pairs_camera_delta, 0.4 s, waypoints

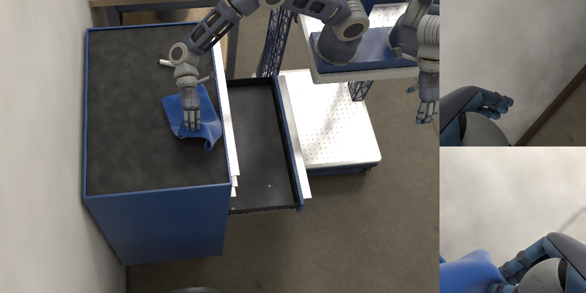R -73 -63 1421, 6 91 42, 12 41 -91, 4, tips 15 23 105, 19 41 105, 3 40 106, -11 38 102. L 543 -114 1304, -3 46 88, -12 -88 46, 81, tips 13 10 103, 18 -89 104, 3 -89 105, -11 -90 102. Camera 1745, 3 -47 -88

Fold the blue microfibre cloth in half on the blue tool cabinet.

R: position x=-1 y=-1 z=+0 rotation rx=-0.2 ry=+0.0 rz=+0.1 grip=-4 thumb thumb_x=+0 thumb_y=+23 thumb_z=-8 index index_x=-4 index_y=-14 index_z=-7 middle middle_x=+1 middle_y=-7 middle_z=-4 ring ring_x=+0 ring_y=+1 ring_z=+0 | L: rotation rx=-0.1 ry=+0.0 rz=+0.0
